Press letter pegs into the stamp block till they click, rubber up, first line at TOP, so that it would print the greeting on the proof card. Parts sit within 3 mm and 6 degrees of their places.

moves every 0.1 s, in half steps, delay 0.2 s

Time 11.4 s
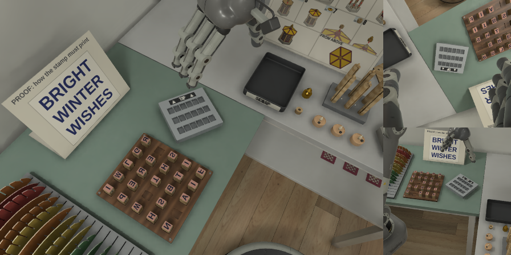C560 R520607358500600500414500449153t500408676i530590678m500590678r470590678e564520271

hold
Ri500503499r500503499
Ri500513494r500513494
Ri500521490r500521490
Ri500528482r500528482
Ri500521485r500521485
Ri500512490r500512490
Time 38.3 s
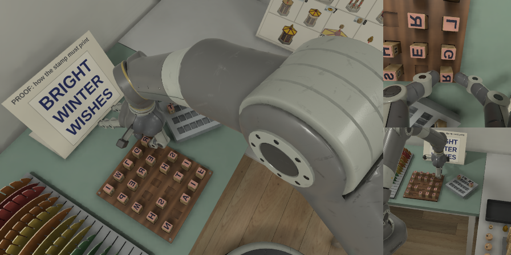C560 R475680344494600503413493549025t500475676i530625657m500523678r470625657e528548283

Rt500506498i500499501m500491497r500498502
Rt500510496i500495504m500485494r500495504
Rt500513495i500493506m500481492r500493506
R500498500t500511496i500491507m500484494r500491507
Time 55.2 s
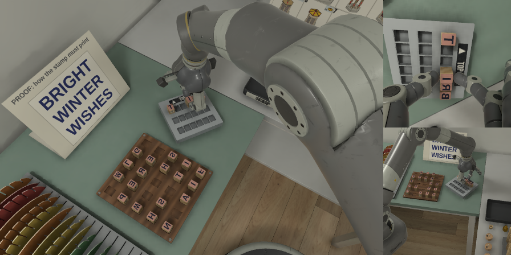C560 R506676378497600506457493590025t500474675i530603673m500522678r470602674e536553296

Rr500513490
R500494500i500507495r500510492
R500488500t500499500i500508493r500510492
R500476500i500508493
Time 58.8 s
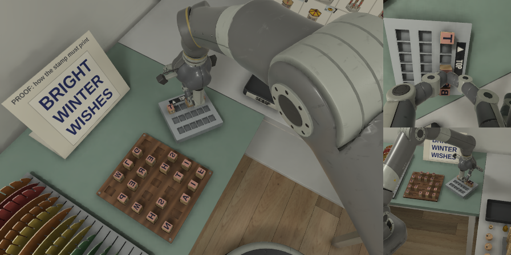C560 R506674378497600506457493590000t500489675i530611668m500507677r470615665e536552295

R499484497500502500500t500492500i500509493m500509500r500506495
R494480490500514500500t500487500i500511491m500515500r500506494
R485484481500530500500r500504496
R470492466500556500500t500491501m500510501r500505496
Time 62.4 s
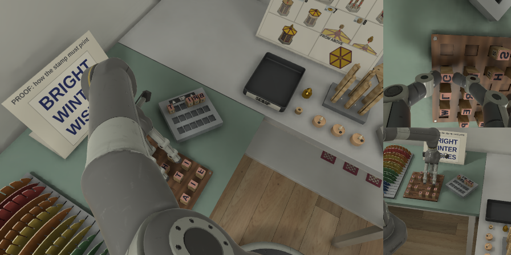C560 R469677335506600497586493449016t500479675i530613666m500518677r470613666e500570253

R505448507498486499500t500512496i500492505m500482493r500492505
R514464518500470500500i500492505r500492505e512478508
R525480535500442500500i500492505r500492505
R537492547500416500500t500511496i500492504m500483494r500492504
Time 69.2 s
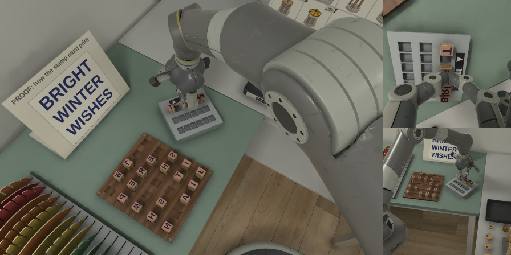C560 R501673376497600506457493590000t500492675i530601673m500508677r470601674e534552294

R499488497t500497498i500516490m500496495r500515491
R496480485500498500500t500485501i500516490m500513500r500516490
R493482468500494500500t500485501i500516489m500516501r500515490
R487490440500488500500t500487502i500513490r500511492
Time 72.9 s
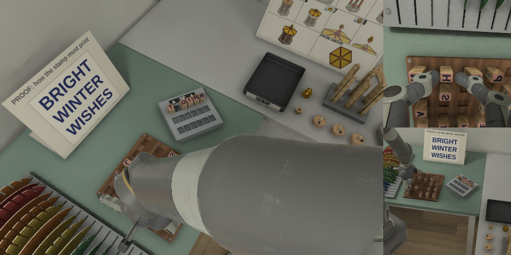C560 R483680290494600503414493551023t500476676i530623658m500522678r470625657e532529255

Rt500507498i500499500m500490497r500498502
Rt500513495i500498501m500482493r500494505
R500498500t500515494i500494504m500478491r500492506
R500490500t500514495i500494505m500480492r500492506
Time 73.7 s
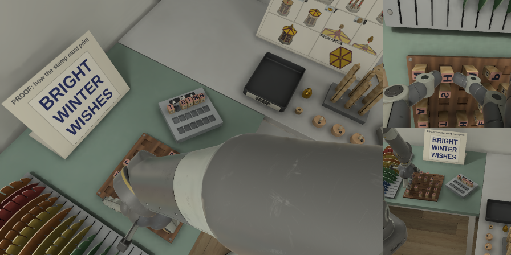C560 R483676290494600503414493551017t500479675i530610669m500519677r470613666e535526253

R505466531500506500500t500509497i500495503m500486495r500492505
R509482560498512499500i500494503r500492505
R513492584498518499500m500487495r500492504
R516498596500520500500t500508497i500496502m500488496
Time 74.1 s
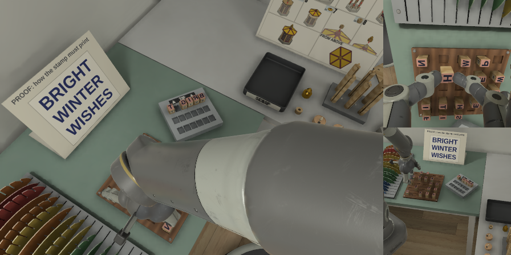C560 R484666295494600504416493554017t500479675i530606671m500519677r470603672e540524254

R517500599500520500500i500495502
R516500601500520500500i500494503r500497501
R516500601500520500500t500507498m500489496e484526539
R517500599502520501500i500496502
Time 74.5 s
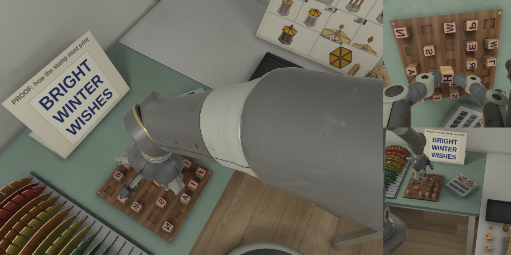C560 R487666316495600504425494566017t500479675i530600674m500519677r470597675e538528263

R517500599502520501500
R516500601502520501500
R516500601502520501500m500490497
R517500599502520501500t500506498
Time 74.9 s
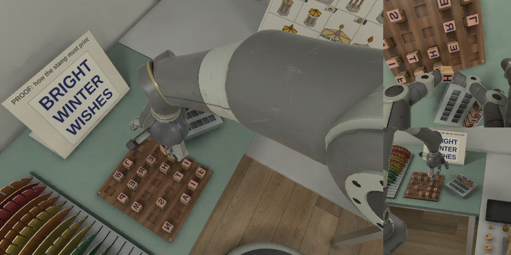C560 R491666339496600505436494577017t500479676i530595676m500519677r470595676e535535273

R517500597500520500500m500491497
R517502597500520500500
R514504591502518501500
R511506565502514501500t500505498m500491497
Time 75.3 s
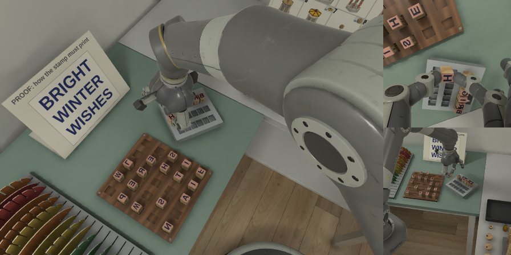C560 R494666361497600505449494586018t500479676i530595676m500520678r470595676e533544285

R508506539502508501500m500492497
R504506520
R500506504
R500504500
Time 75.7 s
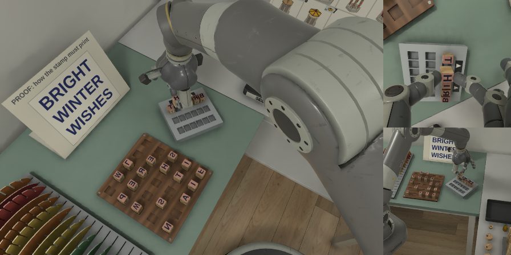C560 R496667373497600505457494590018t500479676i530595676m500520678r470595676e533550291

Rt500506498m500490497
R500500500t500507498
hold
R501502498
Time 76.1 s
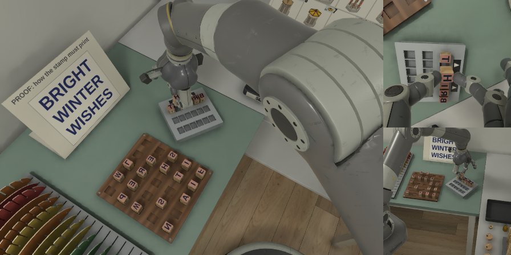C560 R496668374497600506457493590018t500479676i530595676m500519678r470595676e533551291

R501508498504500502500
R502516496507502503500t500506498m500491497
R502522496t500505498
R501524498m500492497
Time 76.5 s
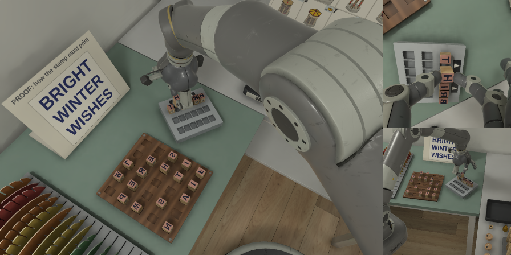C560 R497670373496600509457490590017t500479676i530595676m500520678r470595676e533550290

R502520501i500501499r500501500
R500514500
R500510500
R500510500
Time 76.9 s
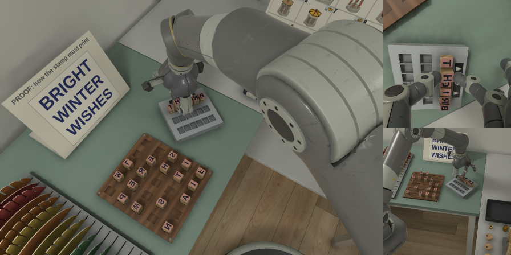C560 R497674373495599509458490590018t500479676i530595676m500520678r470596676e532551291

R500508500t500506498i500499500m500491497r500499500
R501508498
Ri500499501m500490496
hold
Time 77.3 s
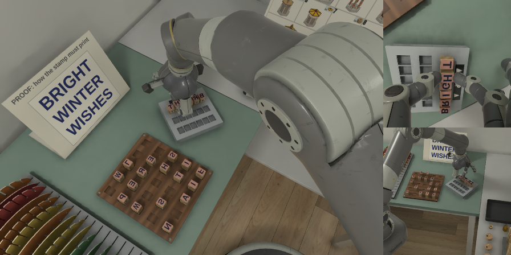C560 R497676373495599509457490590018t500479676i530595676m500520678r470595676e532552291

hold
Rt500503499m500495499
R500500500t500501500i500500499m500500501
R500496500t500498500m500501500
R500490500t500497500m500503500
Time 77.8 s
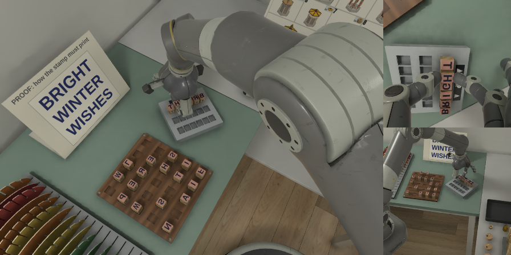C560 R497676373495599509458490590019t500479676i530594676m500521678r470595676e532552291

R499476502496498498500t500496500m500503500
R498468504495498497500t500496500i500502499m500503500r500502499
R498478504495500497500i500516492r500515492
Rt500498500i500518490r500520489
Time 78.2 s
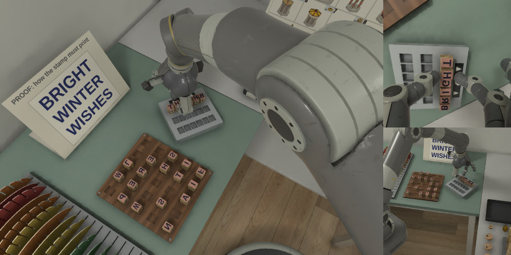C560 R497672373496600507457492590025t500475676i530595675m500523678r470595676e533551291

Ri500522487m500501500r500520488
Rt500504500i500518487m500496500r500518486
Rt500505500r500512490
Rm500495500
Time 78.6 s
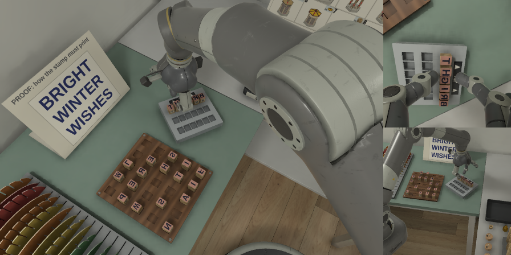C560 R496671374497600506457493590027t500474676i530618662m500524678r470617663e533552291

Rt500505500m500495500
Rt500505500i500501499m500495500
Rt500505500m500495500
Rt500505500m500495500
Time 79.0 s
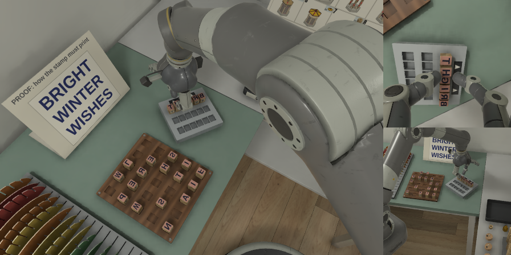C560 R496671374497600506457493590015t500480676i530624657m500518678r470624657e533552291

Rt500505500m500495500
Rt500505500m500495500
Rt500505500m500495500
Rt500505500m500495500
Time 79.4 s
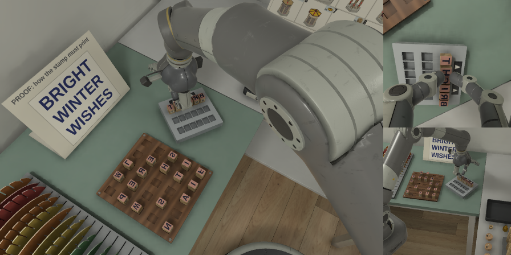C560 R496671374497600506457493590004t500485676i530624657m500512678r470624657e533552291

Rt500505500m500495500
Rt500506498i500498502m500490496r500498502
R500504500t500516492i500494505m500475487r500496504
R500508500t500525486i500493506m500462476r500493506
R500512500t500527485i500492506m500460474r500492506
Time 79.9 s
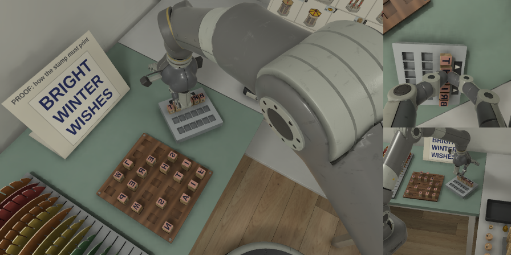C560 R496671374497600506457493590000t500489676i530624657m500508678r470624657e532552292

R500514500i500492506r500492506
R500520500i500492506r500492506
R500522500i500492505r500492505
Ri500492505r500492505
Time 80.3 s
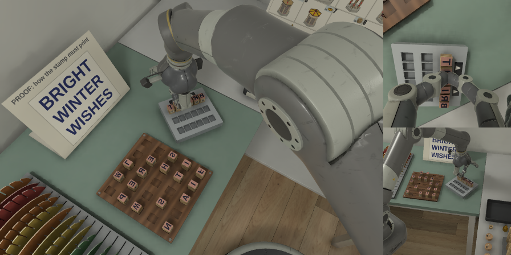C560 R497673373497600506457494590000t500491675i530615665m500507677r470615664e532553292

R499514502i500492505r500492505
Ri500492505r500492505
Ri500492505r500492505
R499512502t500525486i500493503m500461475r500493503
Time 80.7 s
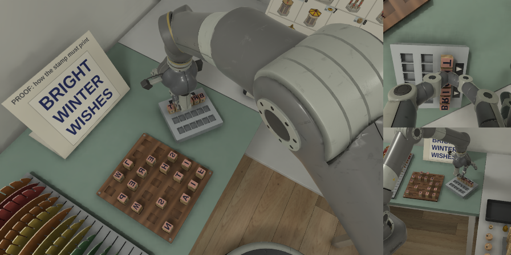C560 R497673373497600506457494590000t500491675i530604672m500507677r470605671e532553292

R499500502t500516491i500502498m500472483r500502499
R498488499t500499498i500516490m500495495r500516490
R492482489502506501500t500487501i500518489m500512500
R484482477502512501500t500487501i500516489m500514501r500519487
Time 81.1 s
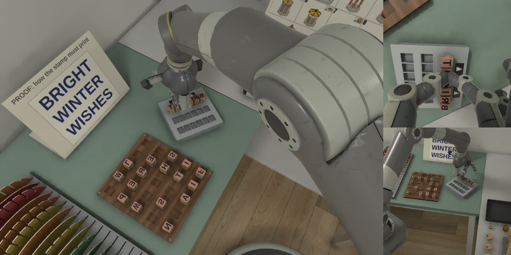C560 R496673374497600505457494590000t500491675i530600673m500507677r470601673e532553292

R469490454500522500500i500512491r500513490
R456496434501532498500i500509493
R448498424501538498500
R447498421500538500500i500503497e458492435
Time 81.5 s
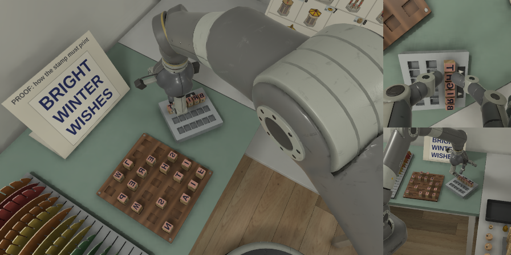C560 R491670366497600506469493595018t500479676i530620660m500520678r470622659e528549284

R449500422500538500500r500501499
R447500421498538499500i500501499
R447500421498538499500
R449502422500538500500
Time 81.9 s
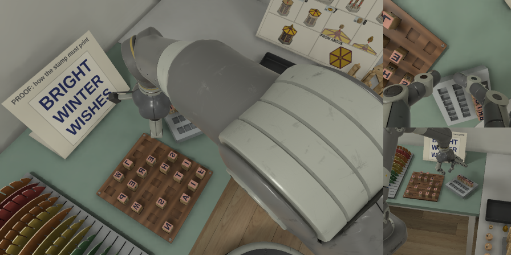C560 R480670349500600507499493600021t500477676i530624657m500521678r470624657e520547270

R447500421500540500500
R447500421498540499500
R448502424498536499500
R452506430500534500500
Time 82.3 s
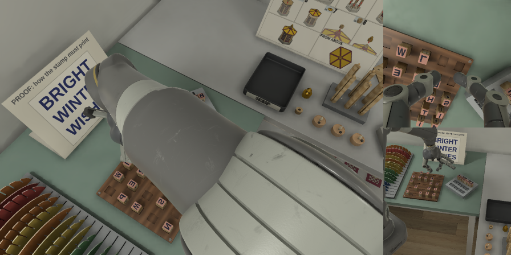C560 R468670331502600507529493595021t500477676i530625657m500521678r470625657e513548256

R465510448500526500500
R480514468500516500500
R491514487
R497514496
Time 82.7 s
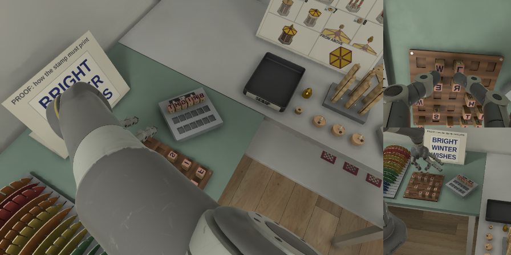C560 R459672318503600506550493586021t500477676i530625657m500521678r470625657e509551248

hold
hold
R502498501500500500500
hold
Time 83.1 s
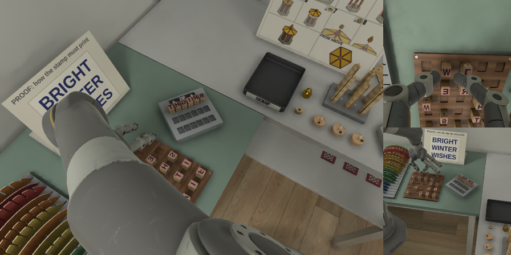C560 R458674317503600506551493585021t500477676i530625657m500521678r470625657e508552248

R500502500
R500514500
R502524501
R501524503
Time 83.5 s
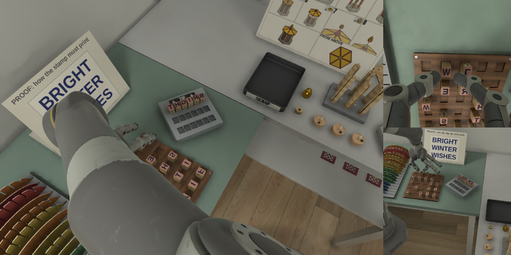C560 R458675317504600506551493585021t500477676i530625657m500521678r470625657e508553248

R502518501
R501512498
R500508500
hold
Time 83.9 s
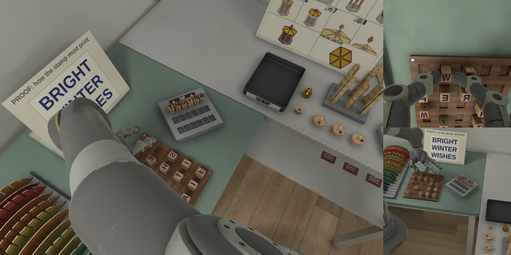C560 R459679317504600506552493585020t500477676i530625657m500520678r470625657e507555249

hold
Rt500504500m500498501
Rt500505498i500498502m500494498r500498502
Rt500513495i500495504m500482493r500493506
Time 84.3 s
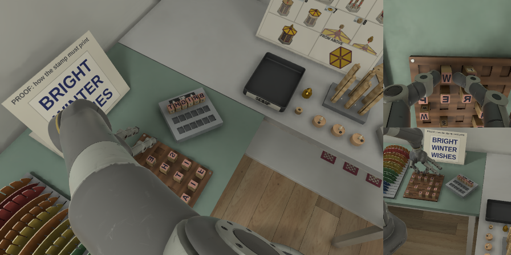C560 R459680317504600506551493585017t500478676i530625657m500518678r470625657e507555249

Rt500517493i500493506m500475488
R501498498t500515494i500492506m500478490r500492506
R501490498i500492506m500479491r500492506
R500478500i500492506r500492506
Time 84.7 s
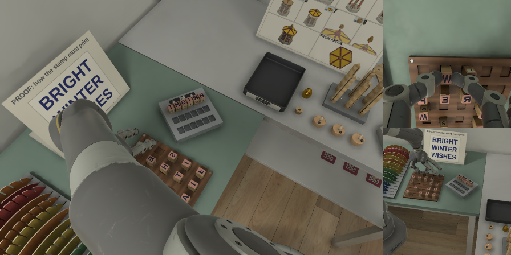C560 R459680317504600506552493585012t500481675i530618662m500516677r470618663e507555249

R500458500t500513495i500492505m500480492r500492505
R501444503i500492505m500481492r500492505
R511448510500502500500i500492505r500492505
R523464522500506500500t500512495i500492505r500492505
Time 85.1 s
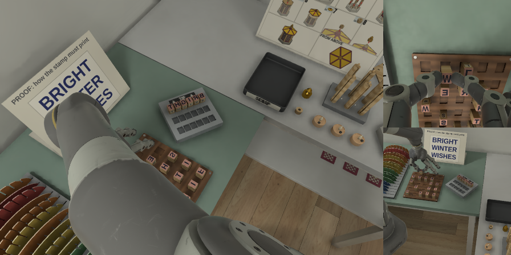C560 R459671317503600506551493585012t500481675i530609668m500516677r470608669e509550248

R543482541498512499500t500512496i500492504m500482493r500492505e509492513
R561492558499516497500i500492504r500494503
R571496565500520500500i500493504
R573498569500520500500t500511496i500495503r500498501
